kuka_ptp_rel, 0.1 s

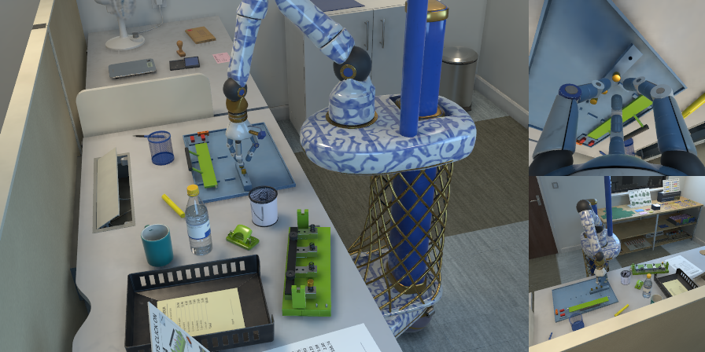R joints 33 40 20 128 -43 20 13, 399 -91 93, -1 -1 -100, 98 19 -1, 22, tips 0 -19 146, 16 10 146, -16 9 147. Torso joints 594. Base. Camera 635 1588 1106, -15 -83 -54, -97 22 -6

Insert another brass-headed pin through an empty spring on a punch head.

PTP_REL {A1 -1.24, A2 0.93, A3 -1.38, A4 -0.06, A5 -0.74, A6 -1.24, A7 0.90}
GRIP(21.6)
